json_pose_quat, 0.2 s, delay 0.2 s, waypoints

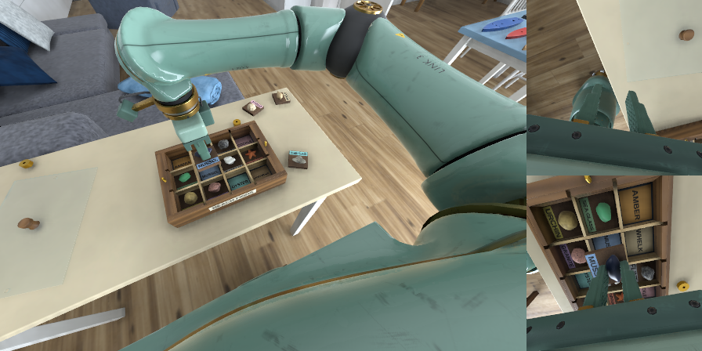R 479 0 901, 1 -1 -100, 100 5 1, 19. L 320 422 977, 0 -1 -100, 84 -54 0, 36. Base. Camera 184 -26 1230, 46 -20 -86, -40 -92 0
{"right": {"position": [0.479, 0.000, 0.901], "rotation": [0.008, 0.688, 0.726, -0.003], "gripper": 0.019}, "left": {"position": [0.320, 0.422, 0.977], "rotation": [0.002, 0.877, 0.481, -0.002], "gripper": 0.036}, "base": [0.000, 0.000, 0.000]}

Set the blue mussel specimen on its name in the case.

{"right": {"position": [0.476, 0.008, 0.897], "rotation": [0.004, 0.702, 0.712, -0.001], "gripper": 0.000}}
